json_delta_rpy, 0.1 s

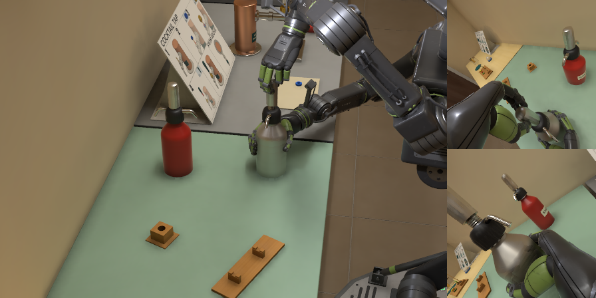R 440 103 89, -12 98 -14, 99 12 1, 66, tips 15 6 124, 21 87 125, 4 87 125, -12 89 122, -27 95 107. L 441 87 266, 5 -3 -100, -30 -95 1, 20, tips 15 -29 124, 23 -65 125, 6 -63 124, -10 -43 56, -22 -42 51. Base. Camera 25 1679 1226, 27 -77 -57, -95 -31 -2

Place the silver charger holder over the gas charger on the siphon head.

{"right": {"grip": 0.53}, "left": {"position": {"x": 0.0, "y": 0.4, "z": 0.1}, "rotation": {"roll": -0.2, "pitch": 0.1, "yaw": -12.1}, "grip": 0.05}}
